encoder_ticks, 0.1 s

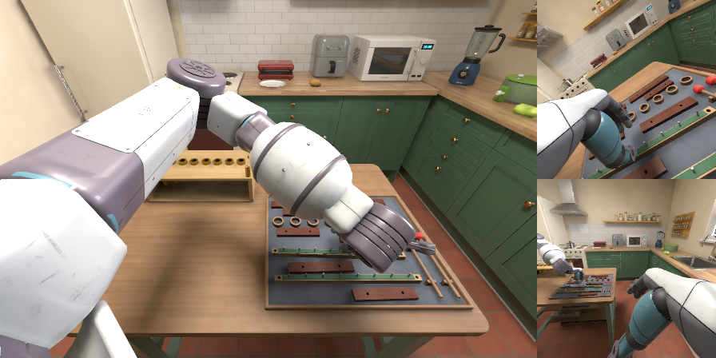R joints 13 58 64 111 117 -102 3, 402 -552 1151, -8 55 -83, 92 36 15, 119, tips 21 -13 152, 30 130 154, 6 130 155. L joints 125 39 -113 131 46 -104 133, 618 141 885, 12 10 -99, -77 -62 -16, 36, tips 21 -30 153, 34 -86 155, 9 -86 154. Torso joints 406. Base. Head 40 38. Camera 213 55 1370, 60 51 -61, 65 -76 0
2201,2708,2774,3312,3374,892,2082,119,21,-13,152,30,130,154,6,130,155,3468,2487,757,3533,2571,867,3557,36,21,-30,153,34,-86,155,9,-86,154,406,0,0,2048,2508,2479

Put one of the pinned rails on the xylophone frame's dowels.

2202,2708,2775,3312,3375,893,2083,119,21,-13,152,30,130,154,6,130,155,3459,2484,755,3530,2563,869,3562,37,21,-29,153,34,-86,155,9,-87,154,406,0,0,2048,2507,2479
